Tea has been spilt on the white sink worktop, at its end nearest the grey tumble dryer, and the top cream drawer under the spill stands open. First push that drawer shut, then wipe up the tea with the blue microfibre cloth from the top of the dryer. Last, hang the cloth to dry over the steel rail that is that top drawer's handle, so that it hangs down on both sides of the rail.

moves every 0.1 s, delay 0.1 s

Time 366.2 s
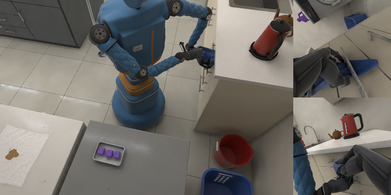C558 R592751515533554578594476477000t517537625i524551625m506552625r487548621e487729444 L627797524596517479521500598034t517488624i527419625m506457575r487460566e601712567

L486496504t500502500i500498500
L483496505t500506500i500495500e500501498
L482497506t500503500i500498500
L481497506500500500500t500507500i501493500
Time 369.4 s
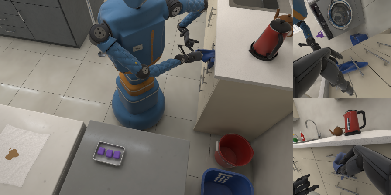C558 R591761515531562572595472484000t517537625i524551625m506552625r487548621e489725442 L600788565586526456546500589066t517511623i529399625m506457575r487460567e595706582

R497516500494498500500
R497512500495499499500t502521492i499491496m500496497r500503501
Rt501503498i501507501m500510500r499512502
Rt500482499i502523501m500524501r497529501
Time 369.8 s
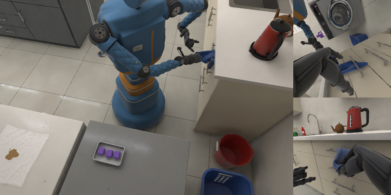C558 R590767515530567568595471488000t516536625i524551625m506552625r487549621e490726444 L600788565586526456546500589066t517511623i529399625m506457575r487460567e595706582

Rt501476499i503532500m500526500r497529500
Rt500474499i503527497m500518499
Rt500486499i501514498m500511499r499510499
Rt500495499
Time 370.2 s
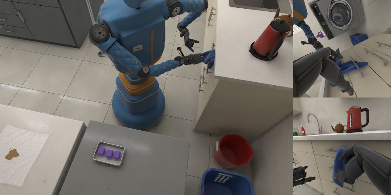C558 R590767515530567568595471488053t517511624i527582624m506579625r484580622e490726444 L600788565586526456546500589066t517511623i529399625m506457575r487460567e595706582

hold
hold
hold
hold
